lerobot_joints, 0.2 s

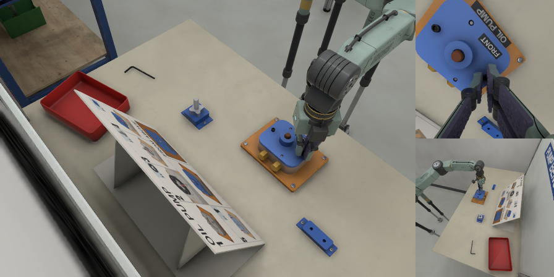R joints -69 107 92 64 -106 -96 -44, 736 371 76, 0 0 -100, -75 66 0, 6. Torso joints 618. Base. Camera 1191 578 766, -36 -45 -82, -78 63 -1
{"j1.pos": -68.8, "j2.pos": 106.7, "j3.pos": 92.1, "j4.pos": 63.9, "j5.pos": -106.1, "j6.pos": -95.6, "j7.pos": -44.2, "grip.pos": 5, "t1.pos": 617.6, "forward.pos": 0.0, "left.pos": 0.0, "turn_left.pos": 0.0}

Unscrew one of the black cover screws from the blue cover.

{"j1.pos": -68.6, "j2.pos": 108.3, "j3.pos": 94.9, "j4.pos": 63.5, "j5.pos": -108.7, "j6.pos": -94.0, "j7.pos": -73.0, "grip.pos": 6, "t1.pos": 617.6, "forward.pos": 0.0, "left.pos": 0.0, "turn_left.pos": 0.0}
